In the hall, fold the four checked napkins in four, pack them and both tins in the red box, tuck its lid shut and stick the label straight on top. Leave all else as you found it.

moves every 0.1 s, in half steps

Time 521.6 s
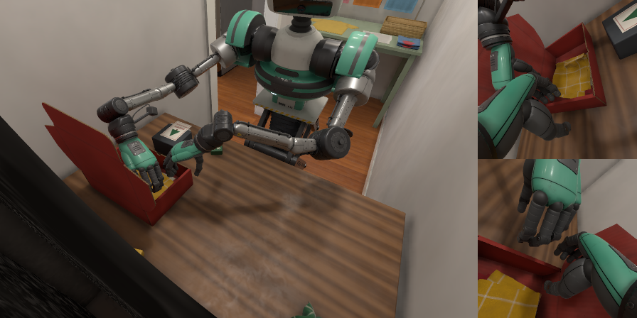C545 R440639362498599487573493432052t515513625i521580625m504580625r487581622l473582609e449608458 L463639374492599493598507484052t515487624i521420626m504419625r488419621l472417609e570616383

Le470550555
Le467544559
Le464538561
L501500502e462530565
L501502502499500498500e469518550
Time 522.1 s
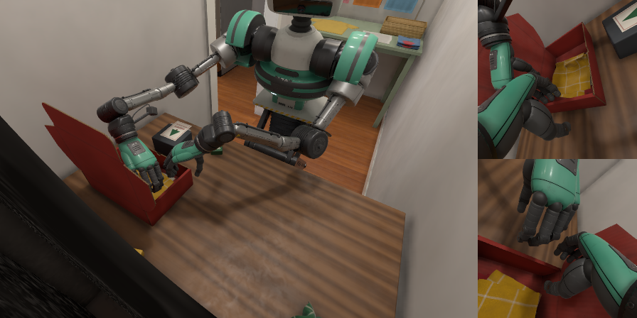C545 R440639362498599487573493432052t515513625i521580625m504580625r487581622l473582609e449608458 L463639374491599493598507484052t515487624i521420626m504419625r488419621l472417609e562627399

Le484506526
hold
hold
R519498499501508497500 L532496480501486502500e536510475
R536494500501514494500 L565492460502474503500e574516452
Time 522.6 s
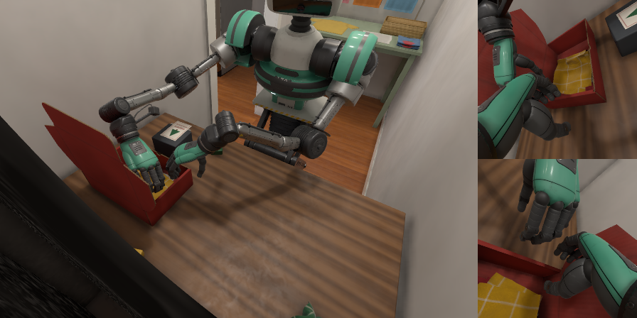C545 R442639362499599488570492429052t515513625i521580625m504580625r487581622l473582609e449609459 L467639372492599493599507490052t515487624i521420626m504419625r488419621l472417609e562628400

R546494500501518494500 L583492451504468502500e593512441
R548494499502518496500 L581492452505468504500e594500443
R545496498504518495500 L579494453505470504500e589500456
R543494499503518493500 L579494453506470501500e573506479
R543496499500518493500 L579494453506468501500e561512494
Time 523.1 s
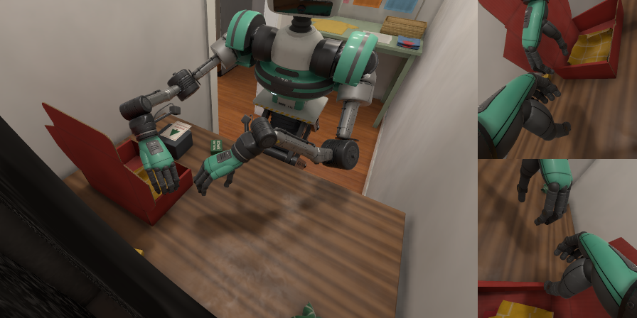C545 R454638362502599490557491419052t515513625i521580625m504580625r487581622l473582609e450614463 L489637359491599494598510519052t515487624i521420626m504419625r488419621l472417609e585631389

R544494501501518494500 L578494454506468501500
R544494501503518493500 L579496453504470502500
R545494498503518493500 L578494451504470502500
R547498487501514497500 L574498449503472501500
R549502476499510498500 L568500446500474500500
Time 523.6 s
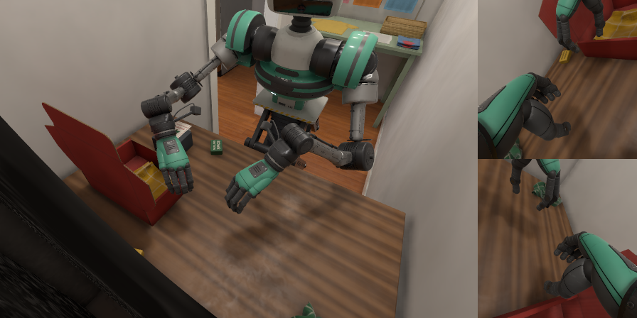C545 R466637360504599491544490411052t515513625i521580625m504580625r487581622l473582609e451618465 L509636346490599495588511545052t515487624i521420626m504419625r488419621l472417609e600633389

R548504472499508498500 L566504445500476500500
R548502472497508499500 L566502445500476500500
R550502470497508499500 L565502446498478501500
R550502470498510501500 L565502446498478501500
R548502472498510501500 L565504446498476501500
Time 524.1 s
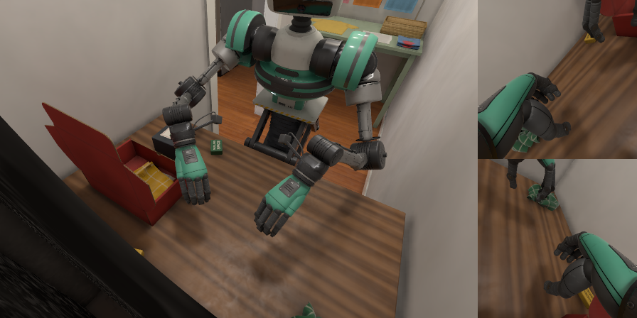C545 R479638353504599489536488408052t515513625i521580625m504580625r487581622l473582609e456620459 L526637331490599492577512563052t515487624i521420626m504419625r488419621l472417609e610633390

R548502472497508499500 L565502446498476501500
R550502470499508498500 L565502446497476499500
R550502470499508498500 L564502444499476498500
R548504472497508499500 L566502445500476500500
R550504473498510501500 L566502445498476501500
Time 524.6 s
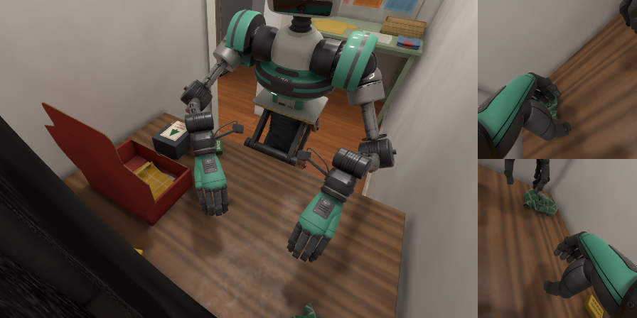C545 R492639345504599487529487405052t515513625i521580625m504580625r487581622l473582609e463620452 L543638316492599490561513578052t515487624i521420626m504419625r488419621l472417609e617632390

R550502473498510501500 L565502446498476501500
R547502473497508499500 L560502449498478501500
R529500482 L539502468500486500500
L514500488
hold
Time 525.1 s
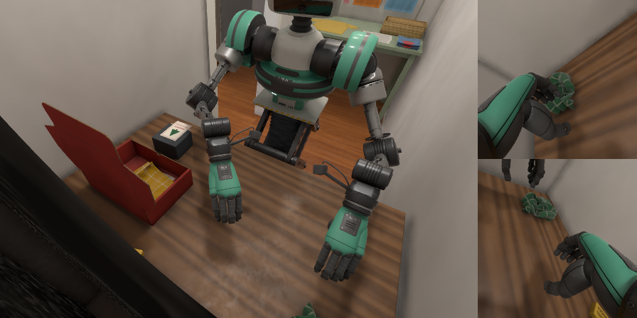C545 R500639340504599486525486404052t515513625i521580625m504580625r487581622l473582609e469620447 L554639308493599488550514585052t515487624i521420626m504419625r488419621l472417609e621631390

R498500501500500500500
hold
L499502498499500498500t500497500i500503499m500503500r500503500l500502500
L493520483495500493500t500495500i500505499m500505500r500505500l500504500
L489536466493498490500t500495500i500505500r500505500l500504500
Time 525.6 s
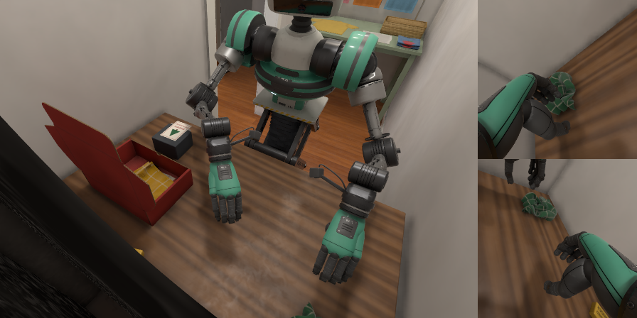C545 R500639340503599486525486404052t515513625i521580625m504580625r487581622l473582609e469620447 L553642305496599486550514585045t515484624i521423625m504423625r488423621l472420609e620631390

L485546457491498487500t500496500i500504500m500505500r500505500l500504500
L484548455490498485500t500496500i500504500m500505500r500505500l500504500
L485548457491498487500t500496500i500504500m500505500r500505500l500505500
L485546457491496487500t500496500i500504500m500505500r500505500l500504500
L485546457490496485500t500496500i500504500m500505500r500505500l500505500
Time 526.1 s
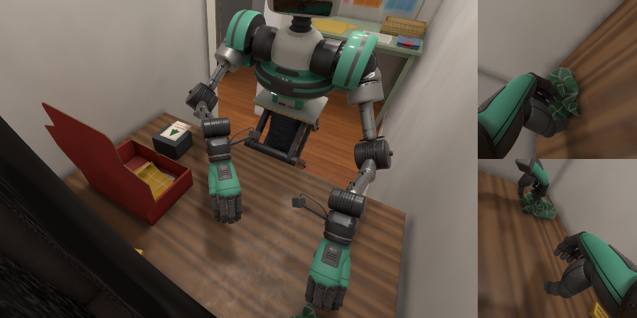C545 R500639340503599486525486404052t515513625i521580625m504580625r487581622l473582609e469620447 L549654293509597479550514586032t515478624i521430625m504431625r488431621l472427609e612630387

L484544460491498487500t500496500i500504500m500505500r500505500l500505500
L490528475494500492500t500496500i500504500m500505500r500505500l500505500
Lt500496500i500504500m500505500r500505500l500505500
Lt500496500i500504500m500505500r500505500l500505500
Lt500496500i500504500m500505500r500505500l500506500
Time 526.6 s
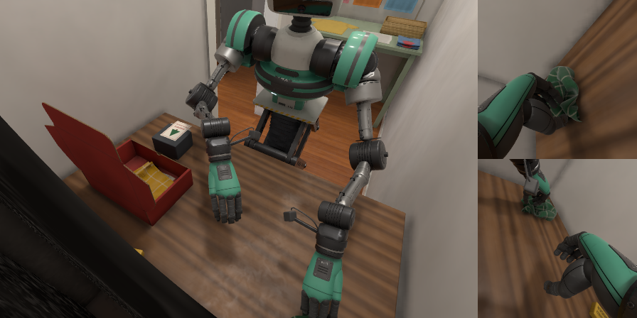C545 R500639340504599486525486404052t515513625i521580625m504580625r487581622l473582609e469620447 L548659289514596476550514585019t516472624i521436625m504439625r488439621l472435609e607629385

Lt500496500i500504500m500505500r500505500l500506500
Lt499496500i500504500m500505500r500505500l500506500
Lt499496500i500504500m500505500r500505500l500506500
Lt500495500i500504500m500505500r500505500l500506500
Lt500495500i500505500m500505500r500505500l500505500
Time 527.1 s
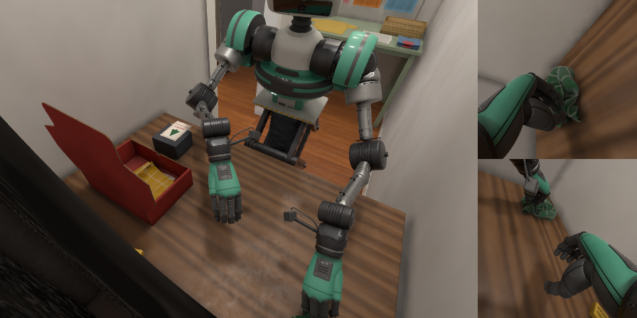C545 R500639340504599487525486404052t515513625i521580625m504580625r487581622l473582609e469620447 L548659289514596476550514585006t515465624i521442625m504447625r487447622l472445610e607629385

Lt500495500i500505500
L500500500t500495500i500505500
Lt500495500i500505500
Lt500498500i500501500
Lt500495498i500503498m500502499
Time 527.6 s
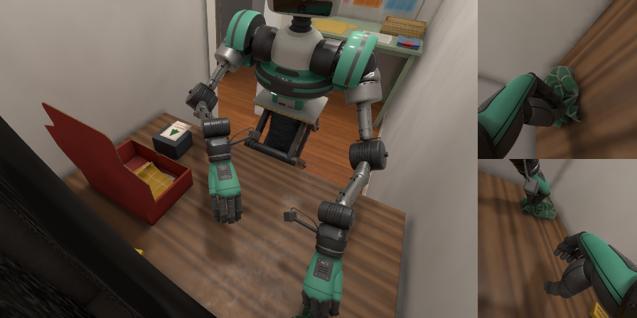C545 R500639340504599487525486404052t515513625i521580625m504580625r487581622l473582609e469620447 L548659289514596476550514585000t515460625i521448626m504449625r488449622l472447609e607629385

L500500500t501490497i500506498m500503499
L503512501t501490496i500506498
L505524504t501491497
L506530505
L507528503
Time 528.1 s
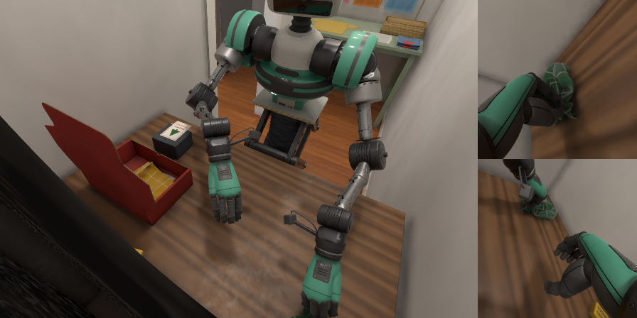C545 R500639340504599487525486404052t515513625i521580625m504580625r487581622l473582609e469620447 L549664289514596476550514585000t515457624i521448625m504451625r488449622l472447609e608630386

L507530503
L505530504
L504524502m501504499r500502500l500501500
L501516502r500504500l500504500
L501514502
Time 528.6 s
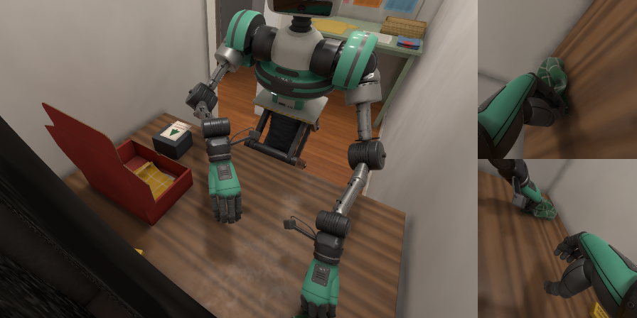C545 R500639340504599487525486404052t515513625i521580625m504580625r487581622l473582609e469620447 L550670290514596476550514585000t515457624i521448625m504452625r487452622l472450610e608632388

L500512500
L500508500
hold
hold
hold
hold
L501502502
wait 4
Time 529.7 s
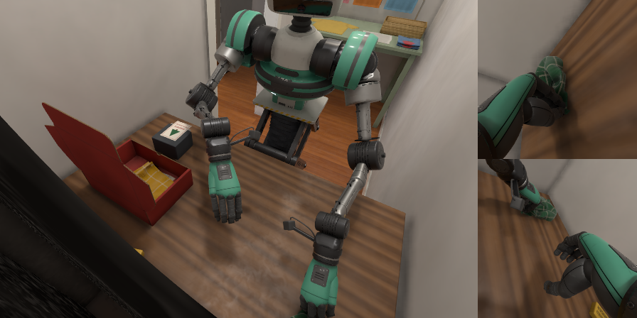C545 R500639340504599486525486404052t515513625i521580625m504580625r487581622l473582609e469620447 L550671290514596476550514585000t515457624i521449625m504452625r488453622l472451609e608632388

R494498509 L498504508
R488496521 L495506521
R477496530500498500500 L488506535500502500500
R471496535501494502500 L482506544502506499500
R467498537503492501500 L478506549502508499500
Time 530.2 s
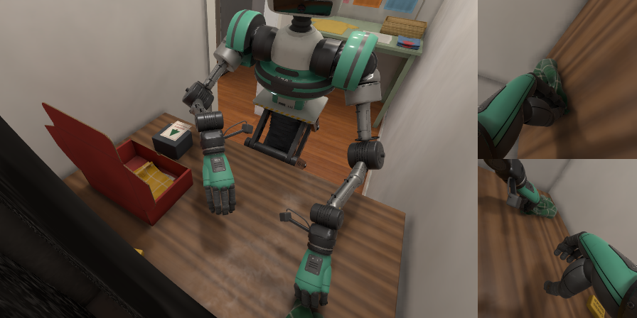C545 R495638347503599487527486405052t515513625i521580625m504580625r487581622l473582609e465622452 L547672297513596475553514584000t515457624i521448625m504452625r488453622l472451609e610635391

R467496537502492499500 L477506552503508501500
R467498537502492499500 L477506552503508501500
R468498539503492501500 L479506551504508499500
R467496537503492501500 L478508549504508499500
R469498536503492501500 L476508550504508499500
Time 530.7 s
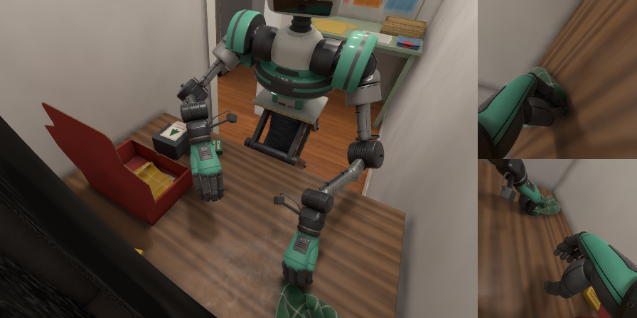C545 R486638357504599488534487407052t515513625i521580625m504580625r487581622l473582609e458623460 L541672310511596476558513580000t515457624i521448625m504452625r488453622l472451609e613638396

R469498536503492501500 L477508552503508498500
R467498537503492501500 L477508552502508499500
R466498538500492500500e473494535 L477508552503506501500
R467498537500492500500 L477508552504506499500
R467498537503494501500 L477508552504508499500
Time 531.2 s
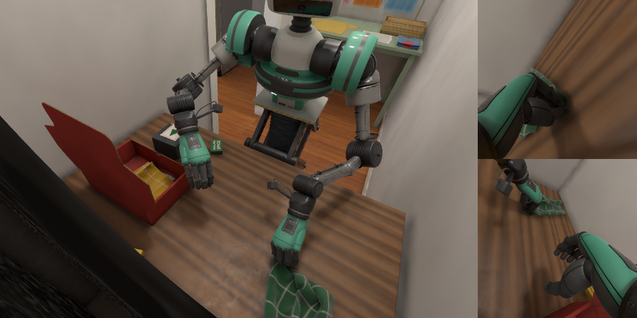C545 R478637367504599489541488410052t515513625i521580625m504580625r487581622l473582609e452622470 L535671323510597477563512577000t515457624i521448625m504452625r488453622l472451609e615641401

R467496537503492501500 L477508552504508499500
R467498537503492501500 L477508552504508499500
R469498536503492501500 L477508552503508498500
R474498533 L475508551503508498500
R482498530502496499500 L472510551503508501500
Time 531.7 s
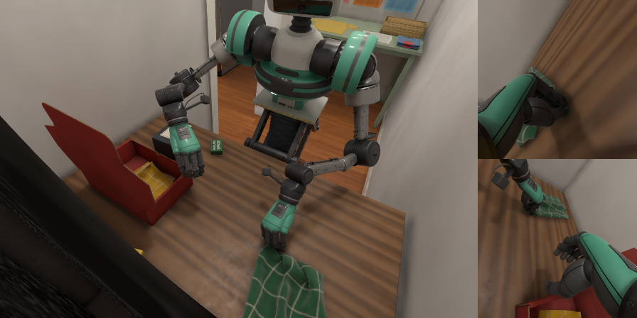C545 R470636377505599491546490412052t515513625i521580625m504580625r487581622l473582609e447621478 L529671336508597477568511573000t515457624i521449625m504452625r488453622l472451609e615643404

R485498527500496500500 L471510549503508501500
R485498527500496500500 L471510549503508498500
R483498529 L471510549503508498500
R483498529502496499500 L472510551503508498500
R485498527 L473510550503508498500
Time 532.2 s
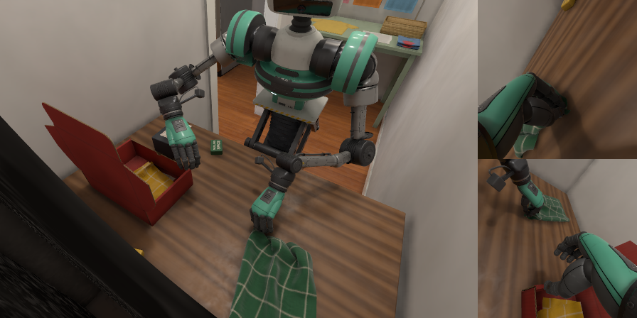C545 R466636384505599491549489414052t515513625i521580625m504580625r487581622l473582609e445620486 L522671348507597478573510568000t515457624i521449625m504452625r488453622l472451609e613645408

R485498527500496500500 L472510551504508499500
R485498527500496500500 L471510549504508499500
R483498529 L471510549502506499500
R483498529500496500500 L472510551502506499500
R485498527 L472510551503508498500
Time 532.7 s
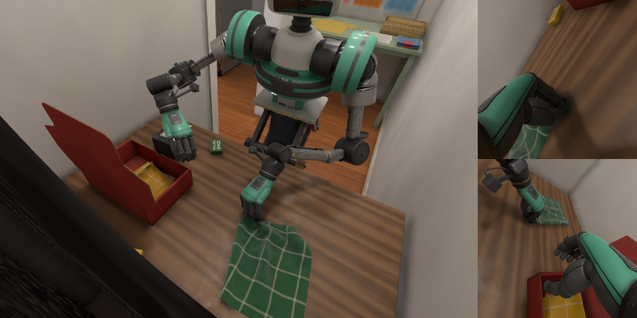C545 R462635392505599490552489415052t515513625i521580625m504580625r487581622l473582609e443619493 L515671360505598479576510564000t515457624i521449625m504452625r488453622l472451609e609647411

R485498527502496499500 L471510549503508498500
R485498527 L471512549503508498500
R485498527500496500500 L471512549503508498500
R483498529500496500500 L472512551504508499500
R483498529 L472512551503508501500
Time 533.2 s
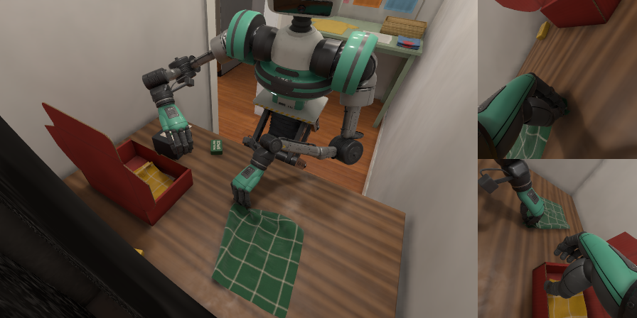C545 R458635400506599491554489417052t515513625i521580625m504580625r487581622l473582609e442616501 L507671372504598480581509559000t515457624i521449625m504452625r488453622l472451609e605649414

R483498529503496501500 L473512550502508499500e487502509
R485498527 L472512551503508498500
R485498527500496500500 L472512548503508498500
R485498527500496500500 L471512549503508498500
R485498527 L474512547503506498500
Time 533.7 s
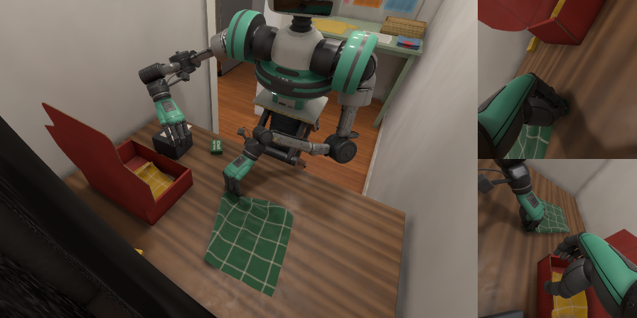C545 R454634407506599491557490419052t515513625i521580625m504580625r487581622l473582609e441613508 L500671385503598481584508553000t515457624i521449625m504452625r488453622l472451609e601650417

R490500517502498499500 L484512530
R496500505 L493512515502502499500
hold
hold
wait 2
R497502499
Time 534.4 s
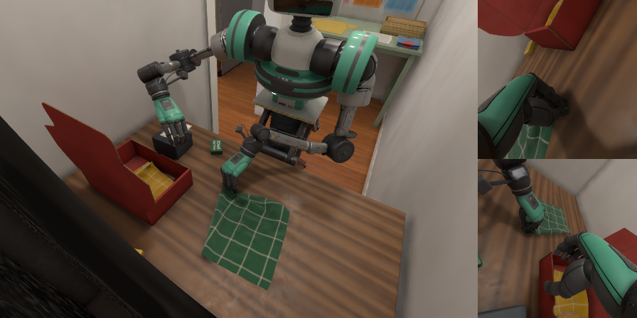C545 R453634409506599492558490419052t515513625i521580625m504580625r487581622l473582609e441612510 L498671387502598481585508552000t514458624i521449625m504452625r488453622l472451609e599650418

hold
R497502499
hold
R497500499
hold
R499500498 L501506502
R502500496 L501496502e501496484
R505500497 L500484500e499492474
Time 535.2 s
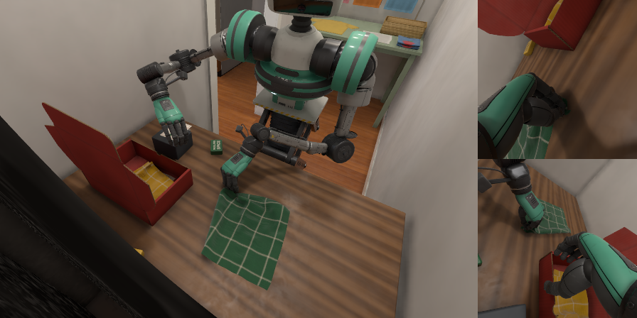C545 R453634409506599492558490419052t515513625i521580625m504580625r487581622l473582609e441612510 L499671387503598481585507552000t515457624i521449625m504452625r488453622l472451609e599650417

R505500497 L500474500e496490473
L500476500e495492482
R503500501
hold
hold
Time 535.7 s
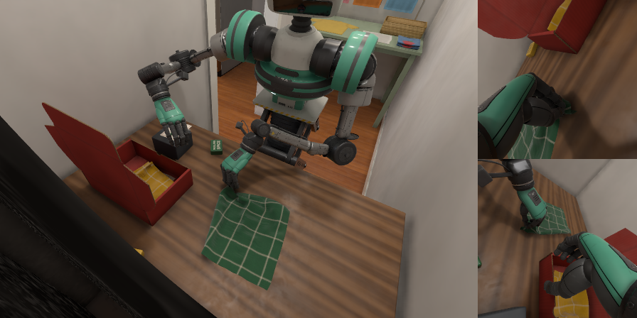C545 R454634408506599492558490419052t515513625i521580625m504580625r487581622l473582609e441613509 L499667387503598481585507552000t515457624i521449625m504452625r488453622l472451609e599649413

hold
Lm500501498r500496500l500496500
hold
R503498501 Lm500501499
hold
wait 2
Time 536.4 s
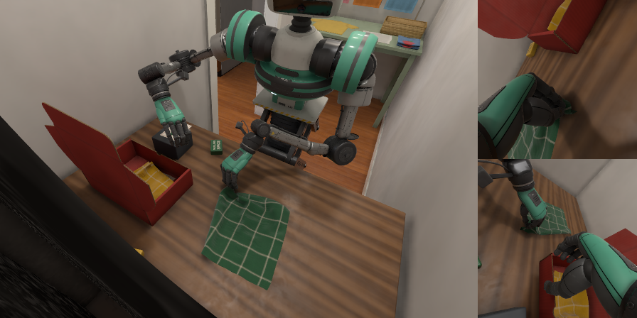C545 R454634408506599492558490419052t515513625i521580625m504580625r487581622l473582609e441612509 L499667387503598481585507552000t515457624i521449625m504451625r488449622l472447609e599649413

R519504489i500499500 L522482490503508501500t501495498i499502499m500499500r500497500l500497500
R536510478 L544464479504514502500t501509501i500490501m499489501r500491501l498490501
R546510471501500502500 L557456473507518503500t501522501i501475502m500478502r500475501l498478501
R544510472 L557458473507518503500t500528501i501472501m500471501r500474500l500478500
R543510475 L555458474507516503500i500483499m500481499
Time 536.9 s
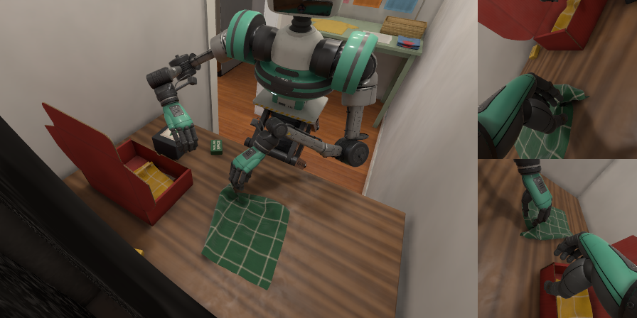C545 R462636403505600493558491419052t515513625i521580625m504580625r487581622l473582609e442616504 L509659383499599485590507542033t515476625i522426627m504429627r487427623l470427611e609646408

R543512475 L553458475507516503500l502491499
R543512475500500500500 L553458475507518503500i499499499l501495499
R545512474 L557460473508518502500
R551516475501500502500 L563472469508518502500
R555520474 L569486467507520500500
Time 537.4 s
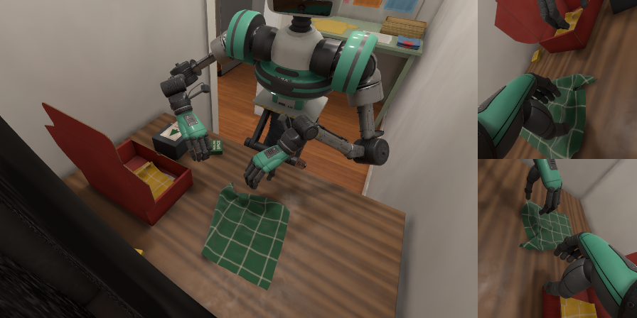C545 R474640396505600493558492419052t515513625i521580625m504580625r487581622l473582609e445621496 L524649376495600492596507528051t515486624i521420626m504420625r487420622l472418609e623640403

R558522475 L571492466507520500500
R558522475500500500500 L573492465506520501500
R558522475501500502500 L573492465506520501500
R555522477 L568492468507520500500
R534514486 L542494481504512499500
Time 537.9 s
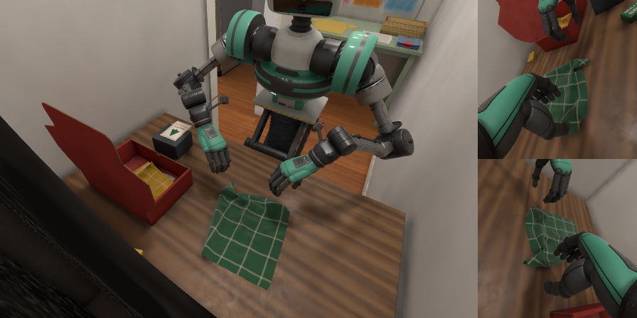C545 R490646390504600495558493419052t515513625i521580625m504580625r487581622l473582609e449626487 L542647367493600498599507510051t515486624i521420626m504420625r487420622l472418609e639631403

R511504495
hold
hold
hold
hold
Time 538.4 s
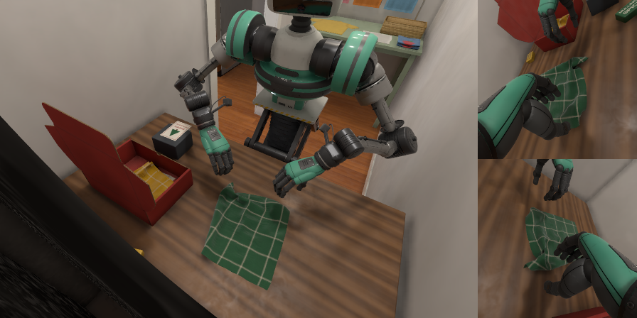C545 R491647389504600494558493419052t515513625i521580625m504580625r487581622l473582609e450627486 L544647366493600499599507508051t515486624i521420626m504420625r487420622l472418609e641630403

B496500500
B484499500
B469497501
B456496501
L505492511 B448495501
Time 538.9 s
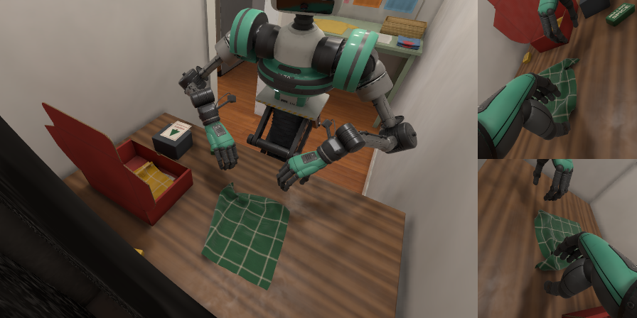C545 R496647399504600495558493419052t515513625i521580625m504580625r487581622l473582609e455627496 L549647376493600499599507508051t515486624i521420626m504420625r487420622l472418609e646630414

B447495501
B454495501
B465497500
B480498500
hold
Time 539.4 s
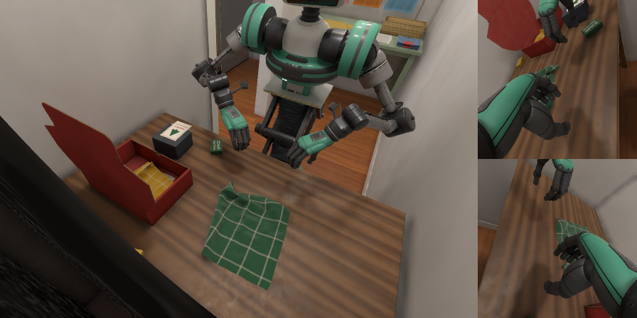C545 R506646419504600494558493419052t515513625i521580625m504580625r487581622l473582609e464627515 L559646396493600498599507508051t515486624i521420626m504420625r487420622l472418609e655630433

hold
hold
hold
hold
hold
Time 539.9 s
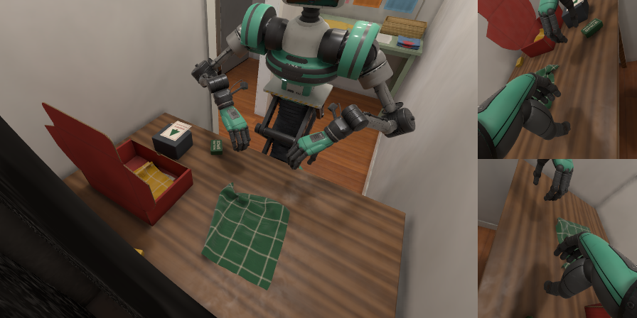C545 R505646419504600494558493419052t515513625i521580625m504580625r487581622l473582609e464627515 L559647396493600499599507509051t515486624i521420626m504420625r487420622l472418609e655630433

hold
hold
hold
hold
R499508474495498496500 L483510478499510498500
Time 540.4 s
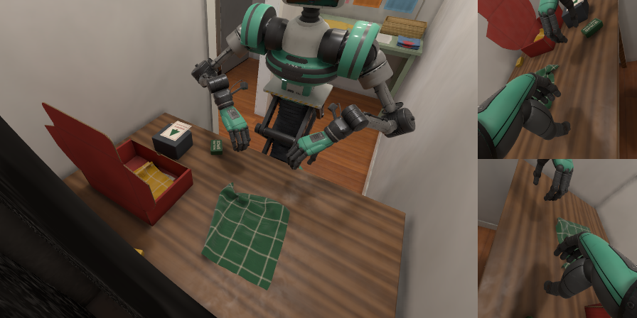C545 R505647418504600494558493419052t515513625i521580625m504580625r487581622l473582609e464627515 L559647396493600499599507509051t515486624i521420626m504420625r487420622l472418609e655630433

R498516443489498491500 L463524453501520497500
R495522429486496490500 L451532439501524497500
R492522428486496490500 L452532441501524497500
R494522431486496490500 L454528444498524497500
R497520432486498490500 L455526446498524497500
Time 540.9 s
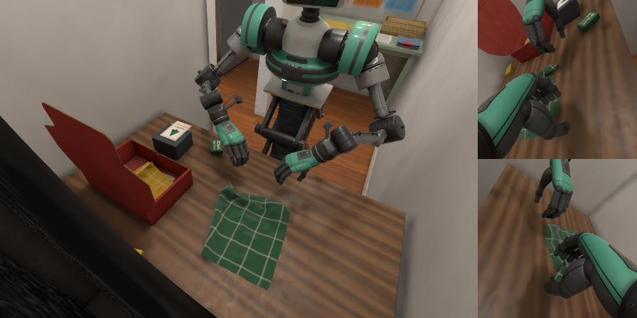C545 R505652401513598484560479422052t515513625i521580625m504580625r487581622l473582609e469630506 L547654382496600500599504488051t515486624i521420626m504420625r487420622l472418609e638631421

R497520432485498489500 L454528444499524498500
R494522431483498490500 L455530441499522498500
R493522430484498491500 L455530441498522497500
R495520436487498492500 L457526447498522497500
R499512460491498494500 L473516468499514498500
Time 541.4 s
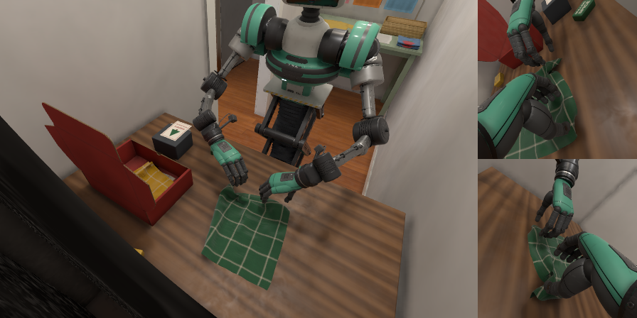C545 R504657383523594473559465427052t515513625i521580625m504580625r487581622l473582609e477631494 L536662367499600501594501467051t515486624i521420626m504420625r487420622l472418609e617626412

hold
R500498500
hold
hold
hold
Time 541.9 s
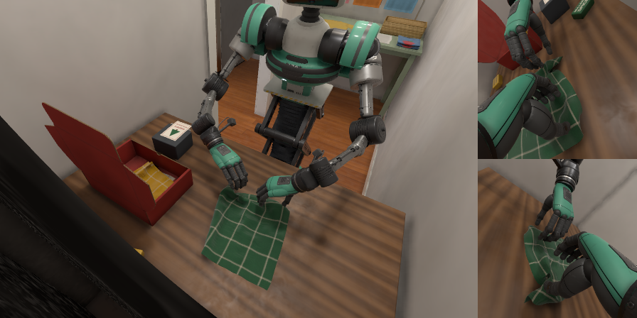C545 R504658381524593471559463428052t515513625i521580625m504580625r487581622l473582609e478631493 L535663365499600500594501465051t515486624i521420626m504420625r487420622l472418609e615625411

hold
R498500501
hold
R500500500
hold
hold
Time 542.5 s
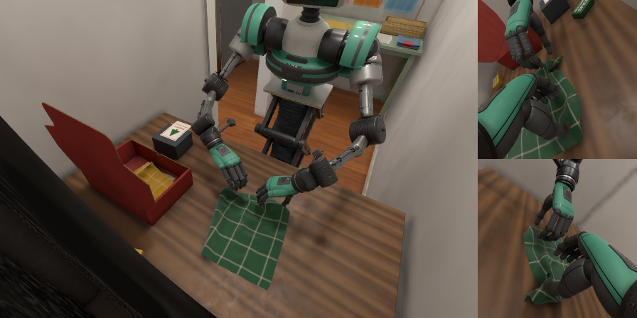C545 R504658381524593471559463428052t515513625i521580625m504580625r487581622l473582609e478631493 L535663365499600500594501465051t515486624i521420626m504420625r487420622l472418609e615625411

R502510499 L500510500
R503522498 L500522500
R503530498 L498530501
R503528498 L500528500
R503522498 L500520500
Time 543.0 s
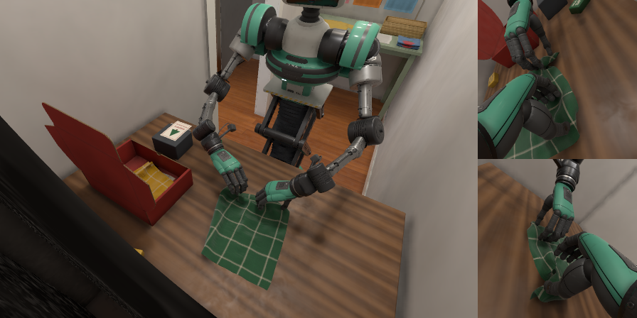C545 R504664380524593471559463428052t515513625i521580625m504580625r487581622l473582609e480632493 L534669365499600500594501465051t515486624i521420626m504420625r487420622l472418609e615626412

R500516500 L500512500
R498512501 L500510500
R498512501 L501508502
R500514500 L501508502
R501512502 L500508500
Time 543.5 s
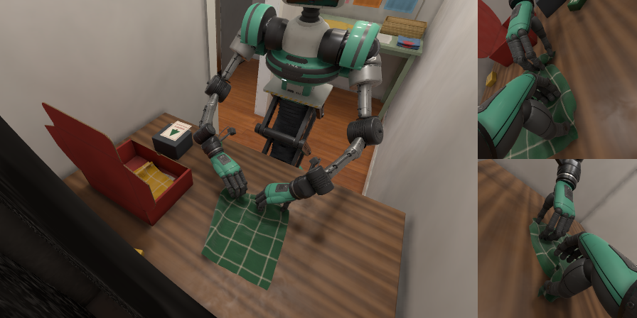C545 R504668380524593471559463428052t515513625i521580625m504580625r487581622l473582609e481633493 L534671365499600500594501465051t515486624i521420626m504420625r487420622l472418609e614627413

R501508502 L500506500
hold
hold
Rt500499499 Lt501500500
R498502501
R492502506
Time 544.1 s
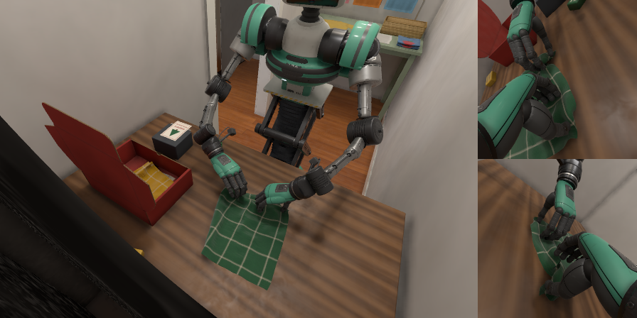C545 R504668380524593471559463428050t515515624i521580625m504580625r487581622l473582609e481633493 L534671365499600500594500465051t515486624i521420626m504420625r487420622l472418609e614627413

R484500509
R479500512
R480500514
R480500514t500498501
R479500512
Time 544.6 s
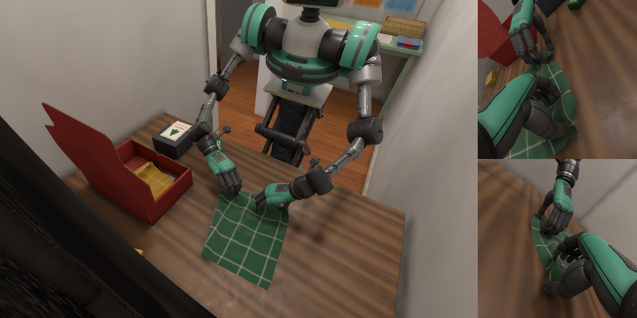C545 R499668384524593471559463428050t515515624i521580625m504580625r487581622l473582609e479634496 L534671365499600500594500465051t515486624i521420626m504420625r487420622l472418609e614627413

R479502512
R482502512
R480502514t500497500
R480502514
Rt500496500
